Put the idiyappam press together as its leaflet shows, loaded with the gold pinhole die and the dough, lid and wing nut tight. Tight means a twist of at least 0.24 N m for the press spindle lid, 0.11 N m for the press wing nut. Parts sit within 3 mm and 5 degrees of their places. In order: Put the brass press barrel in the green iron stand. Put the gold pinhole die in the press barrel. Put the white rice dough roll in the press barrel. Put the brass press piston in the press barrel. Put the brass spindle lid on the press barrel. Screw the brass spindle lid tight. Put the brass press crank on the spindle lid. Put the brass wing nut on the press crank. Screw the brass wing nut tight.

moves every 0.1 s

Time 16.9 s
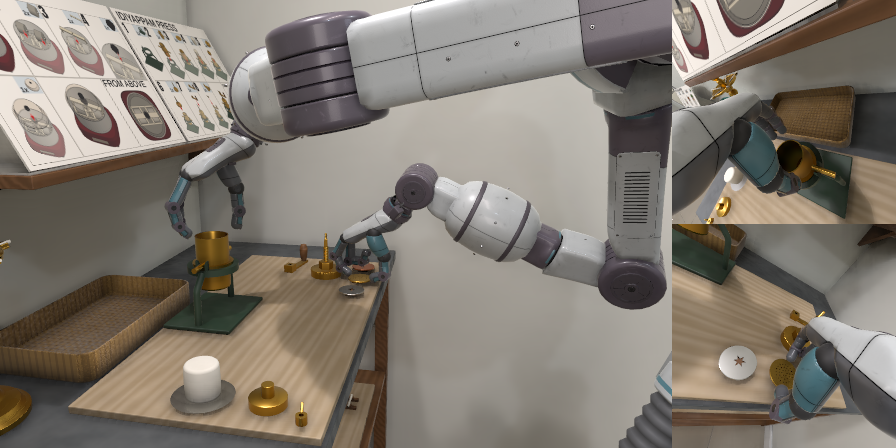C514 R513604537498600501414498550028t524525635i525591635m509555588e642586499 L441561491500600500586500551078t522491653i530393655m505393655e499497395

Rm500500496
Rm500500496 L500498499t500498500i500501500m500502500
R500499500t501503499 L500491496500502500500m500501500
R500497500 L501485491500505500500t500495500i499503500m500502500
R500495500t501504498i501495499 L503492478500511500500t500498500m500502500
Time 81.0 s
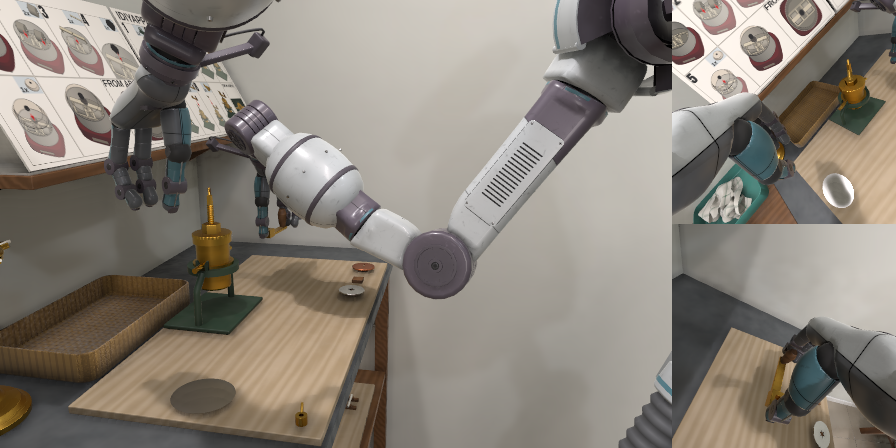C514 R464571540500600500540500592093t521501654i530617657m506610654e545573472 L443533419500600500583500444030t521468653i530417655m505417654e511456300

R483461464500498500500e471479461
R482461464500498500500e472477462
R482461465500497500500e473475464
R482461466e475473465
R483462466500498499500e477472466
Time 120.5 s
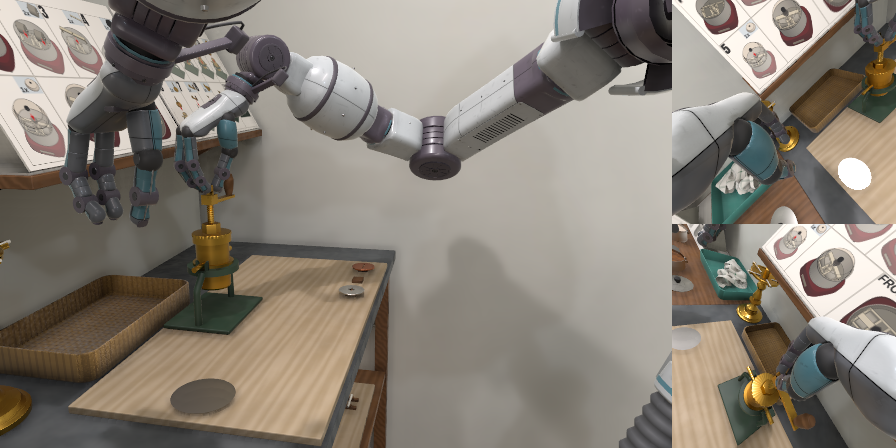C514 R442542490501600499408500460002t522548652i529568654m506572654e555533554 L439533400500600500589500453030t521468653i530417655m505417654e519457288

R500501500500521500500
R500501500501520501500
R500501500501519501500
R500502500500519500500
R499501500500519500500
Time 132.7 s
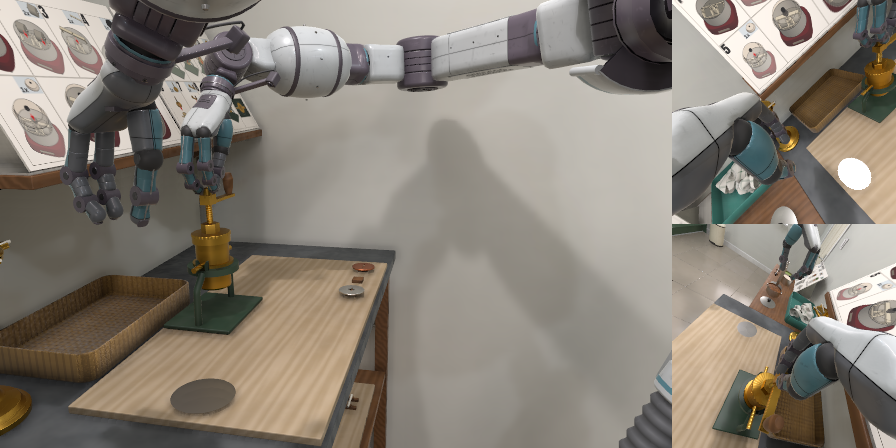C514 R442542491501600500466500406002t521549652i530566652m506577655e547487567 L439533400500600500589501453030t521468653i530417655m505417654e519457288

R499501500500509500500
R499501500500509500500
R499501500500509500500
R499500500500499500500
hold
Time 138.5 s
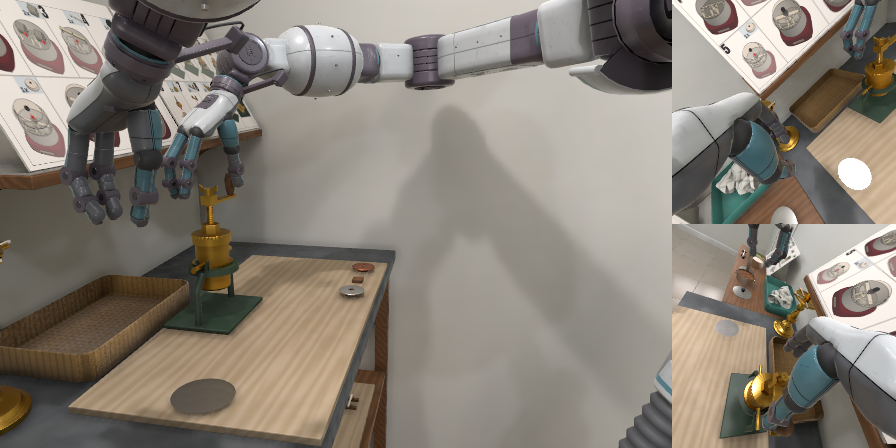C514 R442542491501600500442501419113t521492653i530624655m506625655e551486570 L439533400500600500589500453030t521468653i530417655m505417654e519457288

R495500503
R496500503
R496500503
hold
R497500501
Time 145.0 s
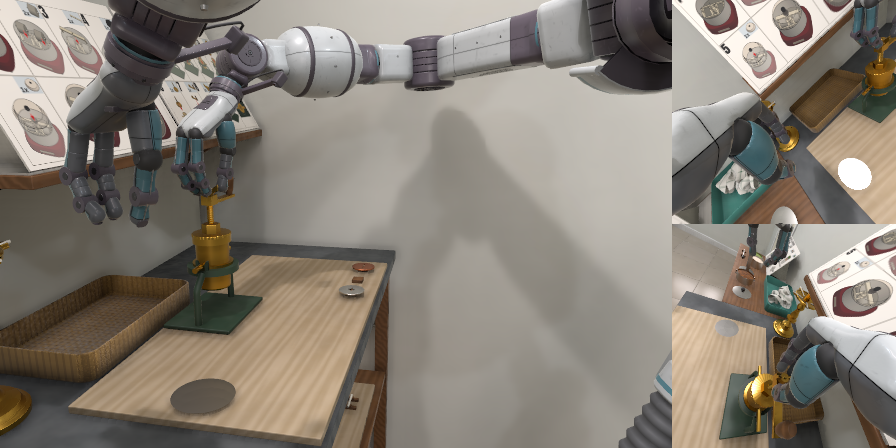C514 R442542490501600500442501419022t522532654i530574655m506576655e551487570 L439533400500600500589500453030t521468653i530417655m505417654e519457288

Rt499507500i500494500
Rt499507499i500494499m500501499
Rt500507500i500493500
Rt500506500i500499500
Rt500505500
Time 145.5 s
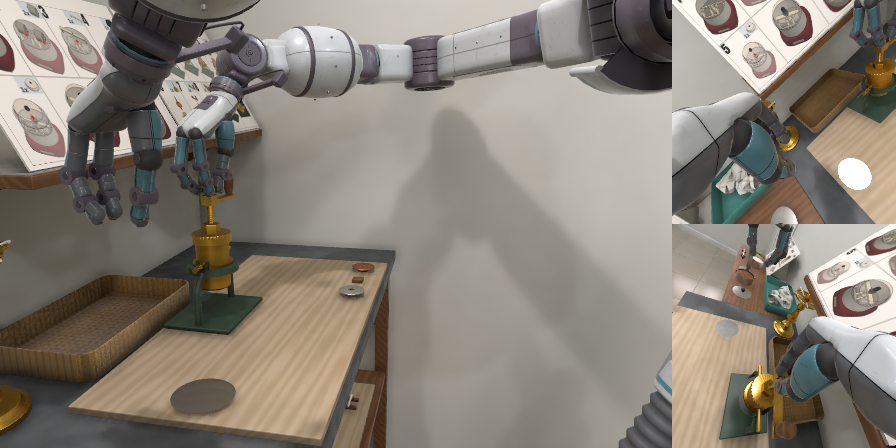C514 R442542490501600500442501419011t521542654i530568656m506578654e551487570 L439533400500600500589500453030t521468653i530417655m505417654e519457288

Rt500501500i500496499
Rt501513496i499486496m500496499
Rt502523491i499479492m500492497
Rt503529488i499477490m500490496
Rt504529487m501490495
R500499501t505528488
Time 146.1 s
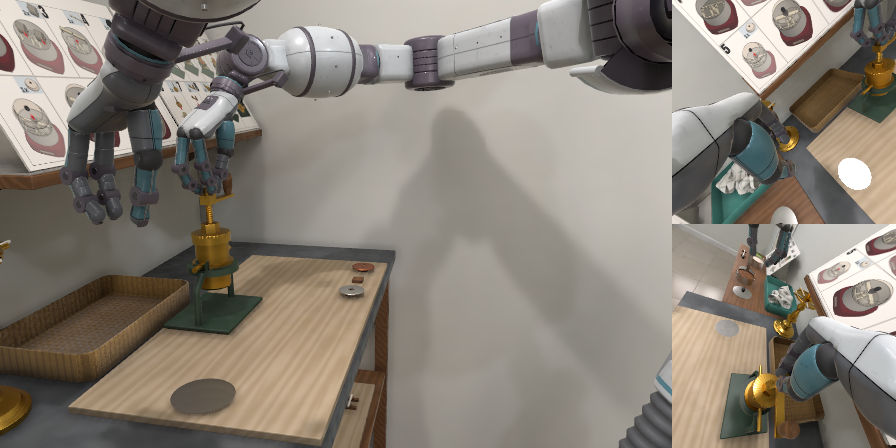C514 R442542490501600500442501419002t520546652i528562654m506575653e551487570 L439533400500600500589500453030t521468653i530417655m505417654e519457288

R501498501m501491496
Ri501481491
R500498500500502500500
R500498500500505500500
R500499500500507500500
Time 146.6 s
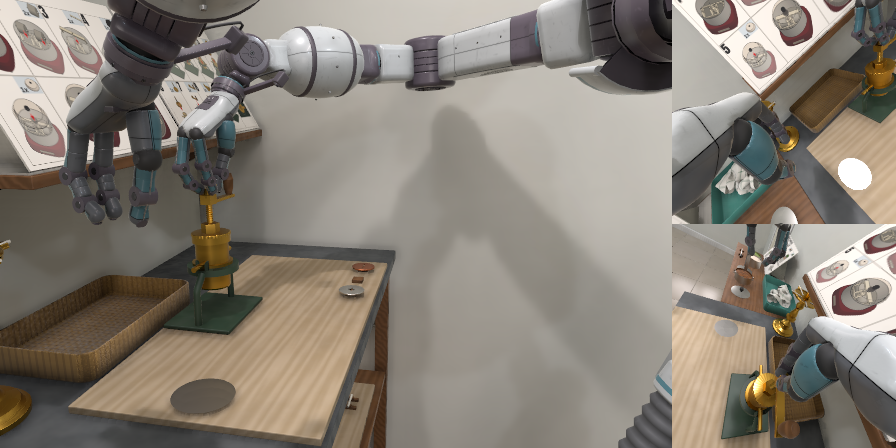C514 R442542491501600500439501421002t520546652i529562654m507575653e552486570 L439533400500600500589500453030t521468653i530417655m505417654e519457288

R500499499500508501500
R500499499500508501500
R500499500500508500500
R500498500500508500500
R500499500501508500500t508528488i500483492
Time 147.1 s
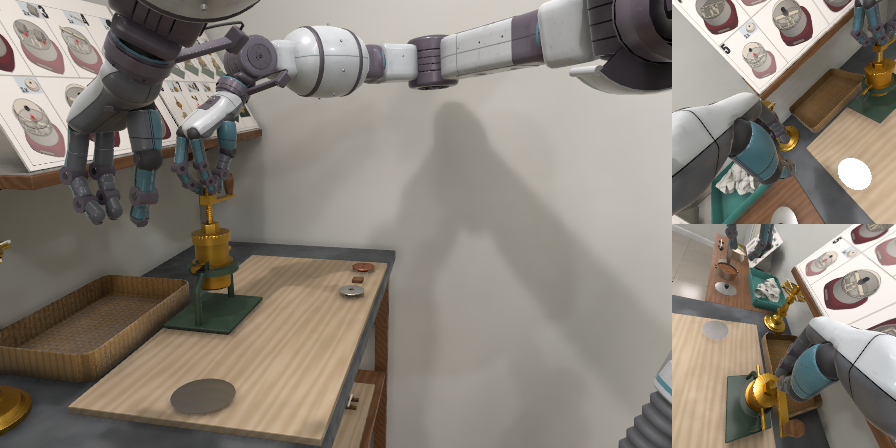C514 R442542490501600499429500429002t518546652i529561654m507576654e554486571 L439533400500600500589500453030t521468653i530417655m505417654e519457288

R500499500501507500500
R500499501500506500500
R500499501500504500500t512529488m500489495
R500499501500503500500
R500499501500503500500
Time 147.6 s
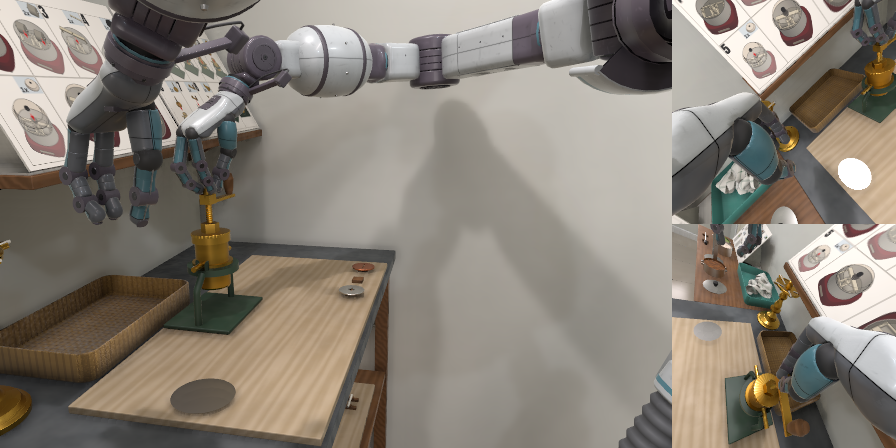C514 R442542490501600500424500435002t516546652i526560653m507577654e555486572 L439533400500600500589500453030t521468653i530417655m505417654e519457288

R500499501500504500500
hold
R499499500501503500500t514529488m499488495
R499499500501504500500t513529488i502483493m500486495
R500499500500504500500
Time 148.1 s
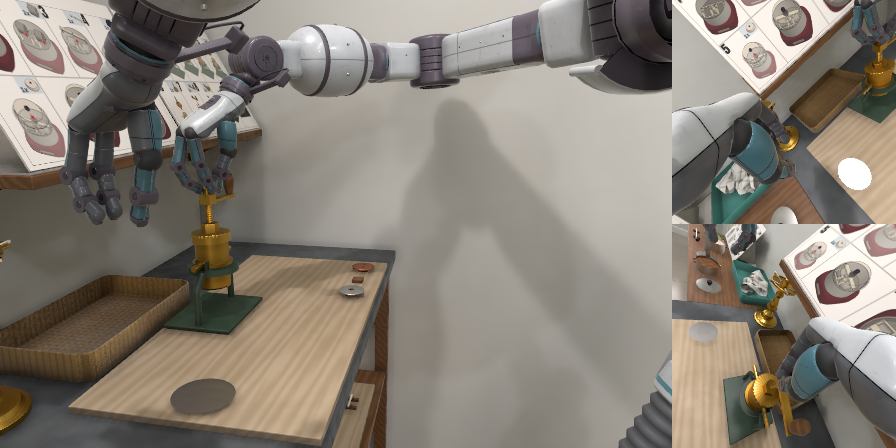C514 R442542490501600500421500439001t517547652i527558653m506577654e555485572 L439533400500600500589500453030t521468653i530417655m505417654e519457288

R500499500500503500500
R500500500500503500500t514531487i500484491
R500500500500500500500
hold
Rt515531487m499488495
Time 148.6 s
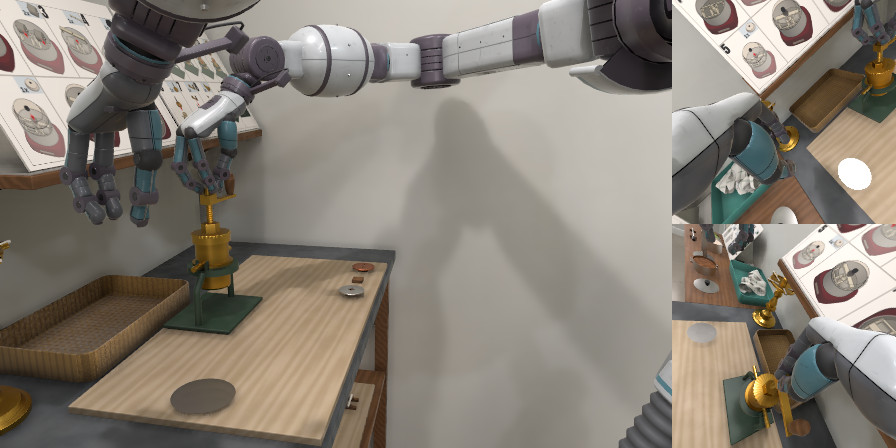C514 R442542490500600499420500440001t517546652i529558653m507576654e555485572 L439533400500600500589500453030t521468653i530417655m505417654e519457288

hold
hold
R500500501500495500500t517531487
R500500501500489500500
R499500501500485500500
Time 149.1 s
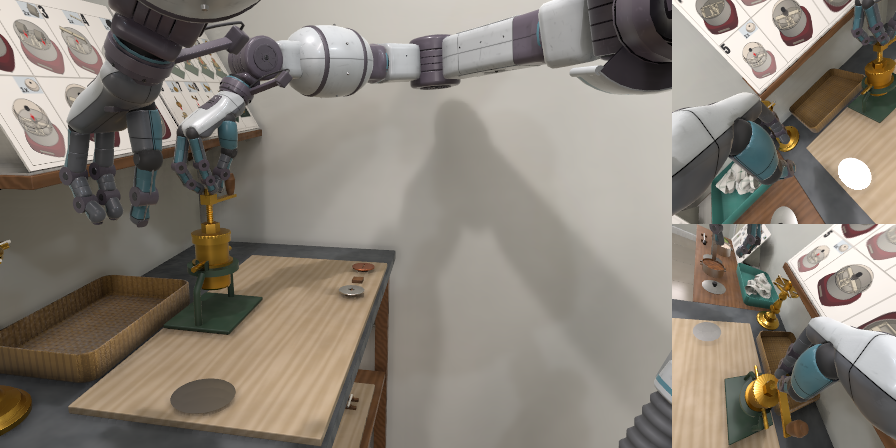C514 R443542490500600499425500434001t518546652i529560653m505575654e555486572 L439533400500600500589500453030t521468653i530417655m505417654e519457288

R499499502500482500500t517531486i499481490m501490495
R499499502500481500500
R499500501500481499500i499479489m501492496
R499500501500481499500t514531487i497477489
R499500501500481500500e487501492
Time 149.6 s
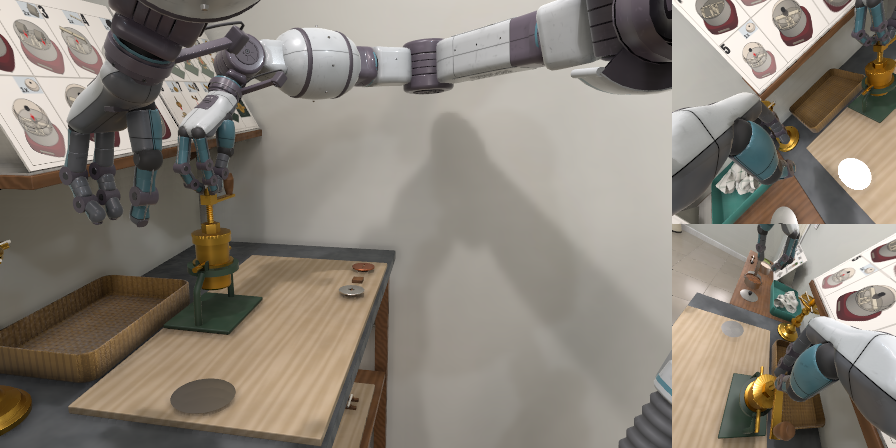C514 R442542490501600499451500413001t523546653i530562654m506572652e550488569 L439533400500600500589500453030t521468653i530417655m505417654e519457288

R499500501500481500500i498475488m500495498
R498500501501482500500t510530487i498473486
R499501502501483499500
R499501502501485499500t508530487m500499500
R499501502500486500500
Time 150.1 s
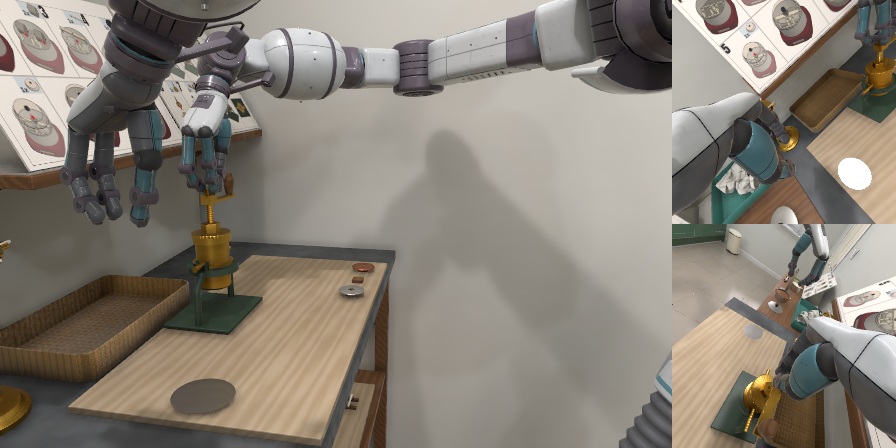C514 R442542491501600500479500402000t527546653i529564655m506568651e544490564 L439533400500600500589500454030t521468653i530417655m505417654e519457288

R499501502500487500500t506530487m500501501
R499502502501488499500t505528488i499472486m501498499
R498502502501489499500
R498502501500490500500
R499502502500491500500t502527488
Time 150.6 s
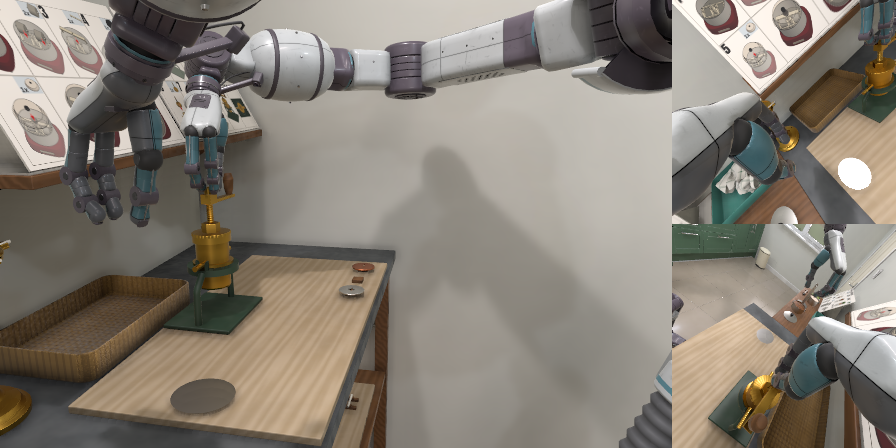C514 R442541491501600499499499400000t530546653i530565655m506566650e539491561 L439533400500600500589501453030t521468653i530417655m505417654e519457289

R500502502501494500500
R499502502501497500500
hold
Rt500526489
hold
R500502501500498500500
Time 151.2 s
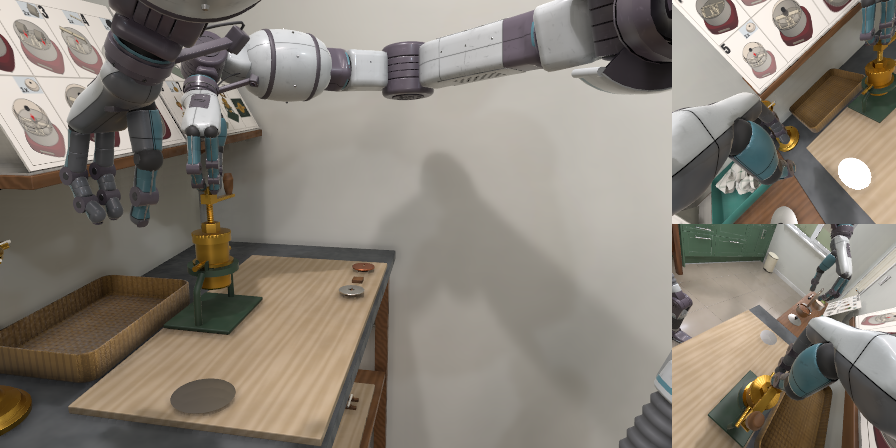C514 R442541491501600500504500400000t530547653i530565656m506566650e538491560 L439533400500600500589501453030t521468653i530417655m505417654e519457288

R500502500500497500500e498496499
R500501500501497500500t499526489i498470485e497496499
R500501500501497500500
R501501500500497500500
R500501501500497500500
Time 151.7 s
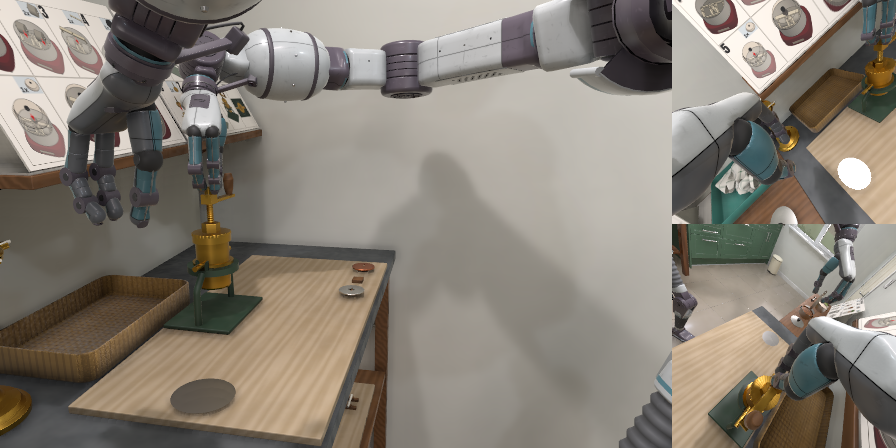C514 R442541490501600500508500400000t530546653i530565655m506566650e537490559 L439533400500600500589500453030t521468653i530417655m505417654e519457288

Rt498526490
hold
hold
R500501500500498500500t497526489
R500501500500496500500
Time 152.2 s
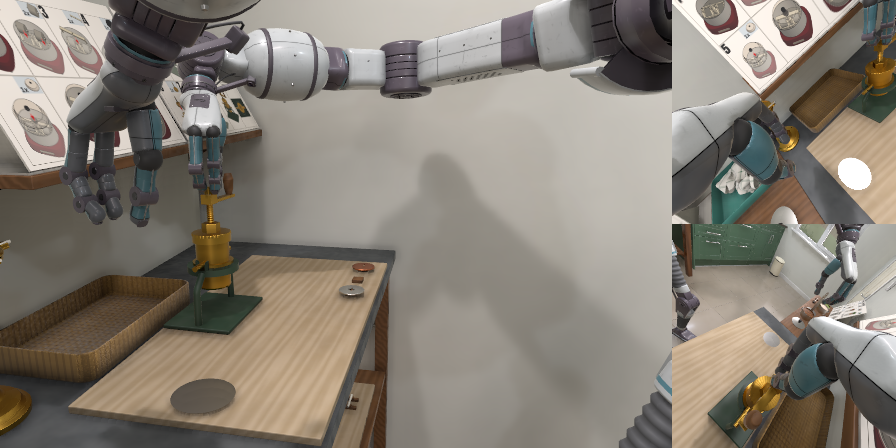C514 R442541490501600500510500400000t530546653i530565655m506566650e537490559 L439533400500600500589501453030t521468653i530417655m505417654e519457288

R500501500501495500500
R500501500501496500500
R500501500500496500500t496526490
R500501500500496500500
hold
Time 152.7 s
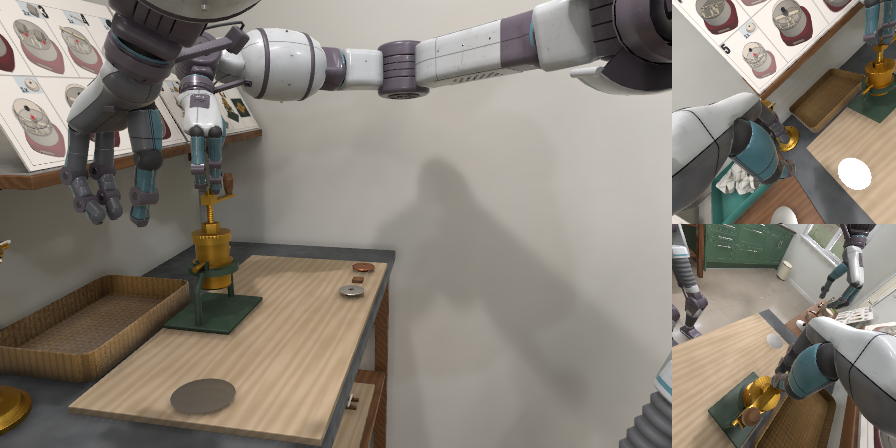C514 R442542490501600500516500401000t529546653i530565655m506566650e536491558 L439533400500600500589500453030t521468653i530417655m505417654e519457288

hold
Rt495526490 L504501511501500503500
L509503522503499506500
R499501501 L515505535504499509500
L518505542505498511500e488515514
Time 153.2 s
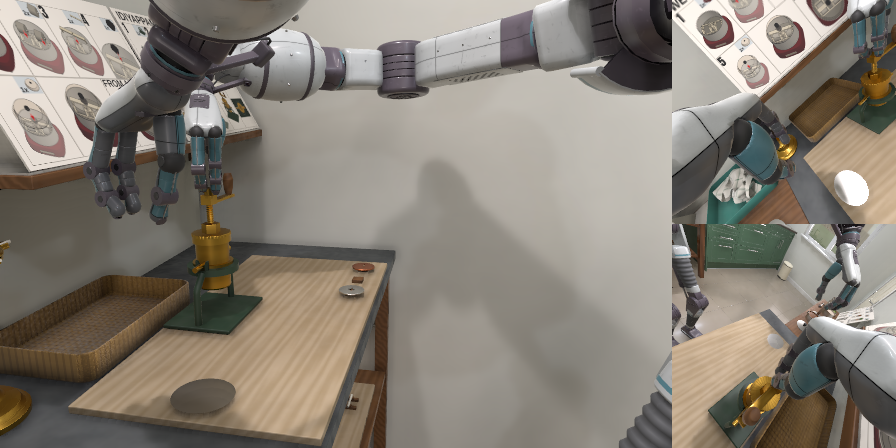C514 R442542490501600501516500401000t529546653i530565655m506566650e535491558 L443534410490599504589511455030t521468653i530417655m505417654e517460290

Rt494525489i498469484 L520506548506498513500e485519519
L520507550506498514500e483526523
L521509552507498514500e481531528
L521510551507498514500e481534531
L520509551506498515500e480536537
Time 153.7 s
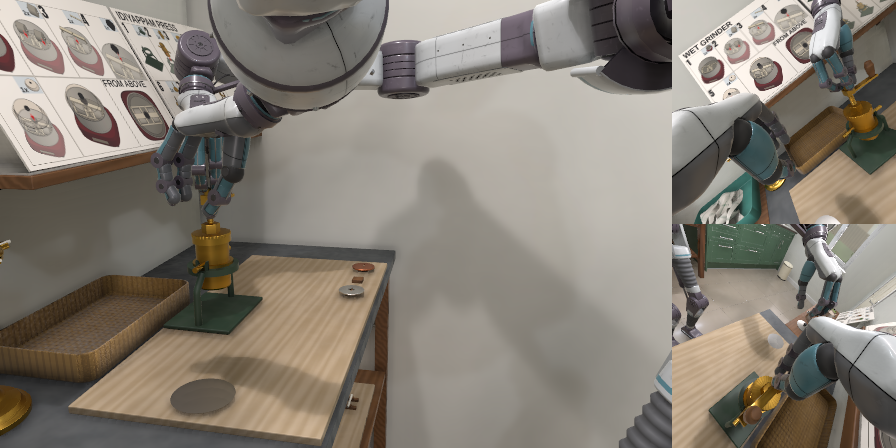C514 R442542490501600501516500401000t528546653i530564655m506566650e535490558 L452537436466593514585536461030t521468653i530417655m505417654e508473303

L520508552506498515500e481537542
L522510553506498515500e482537547
Rt494525490m500499500 L521509553506498515500e484536550
L521511552506498514500e487537554
L520511552506498514500e490536556
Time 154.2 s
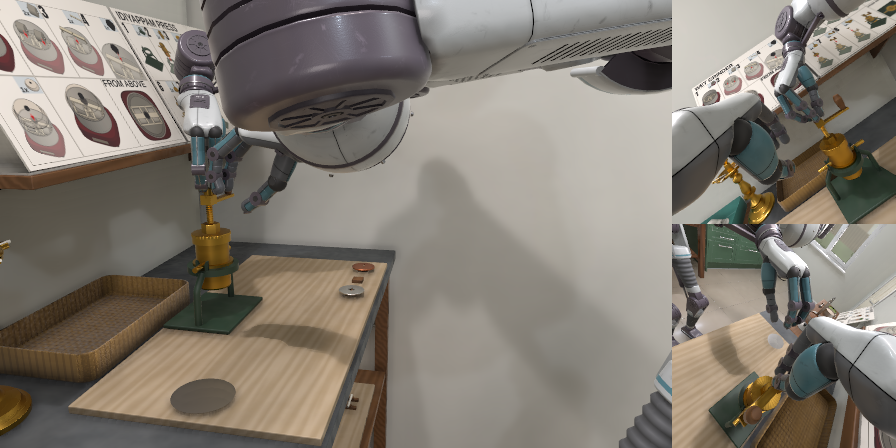C514 R442542490501600500516500401000t527546653i530564655m506566651e535491558 L462541463444580522574560469030t521468653i530417655m505417654e499491327

L520511552506498515500e493535559
R499501500500499500500t493525490i498469484 L521511552506498515500e497534561
R499501500500496500500 L519511549507498515500e501532559
R499501500500494500500 L515510545507498515500e504528556
R499501499500492500500 L506511542505498513500e505523551
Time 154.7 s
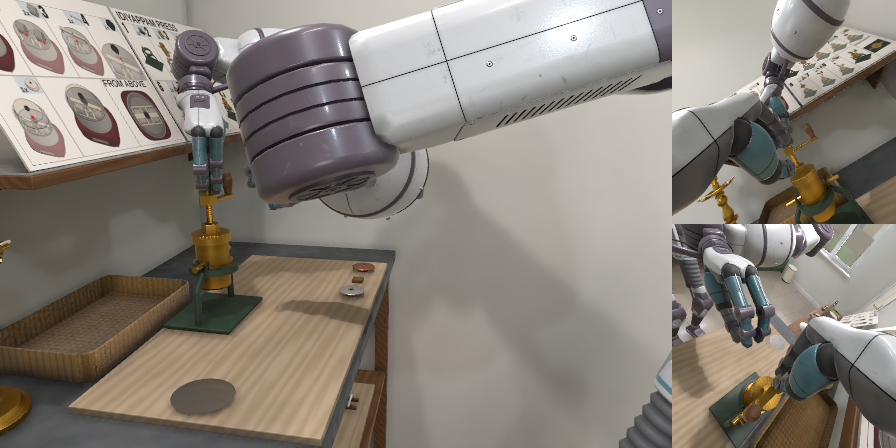C514 R443542490501600500522500402000t526545653i529563655m506566651e534491557 L470545489425560528556580479030t521468653i530417655m505417654e497507356

R499501500500490499500 L496511540504498509500e506517545
R499501500500489499500 L483509537502499505500e505508536
R499501500500490500500 L474508531e504503527
R499501499500491500500t493526490 L473505522e502500517
R499501499500492500500 L478504513e501499509
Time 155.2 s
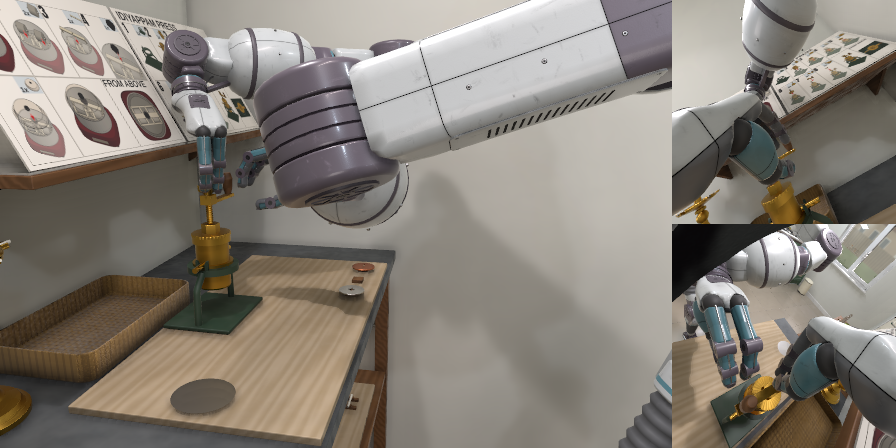C514 R443542491501600500537500407000t525545653i529562655m506567651e531491553 L460548505420554527551584482030t521468653i530417655m505417654e499511374

L487503505
R498501499
hold
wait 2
L499500500
L498500500
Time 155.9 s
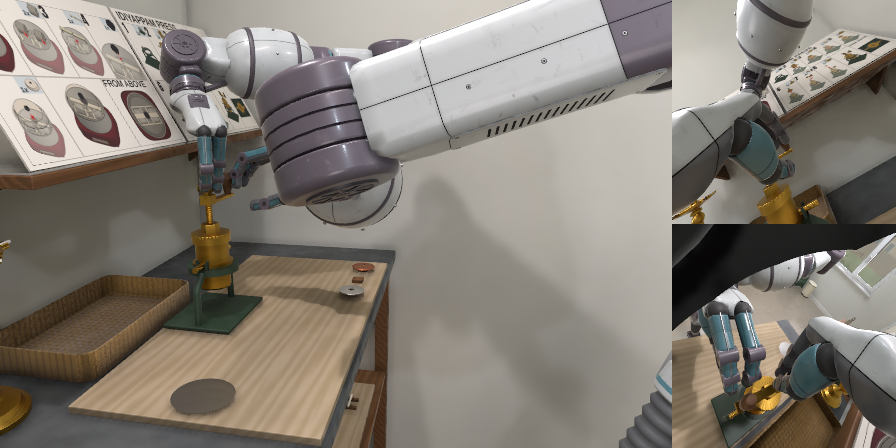C514 R443542491501600500540500408000t524544654i529562654m506567651e530490553 L458548506421554528551584482030t521468653i530417655m505417654e499511375

R499501499
hold
hold
R499501499500499500500 L498500501
R499501499500497500500 L496500501e502506499
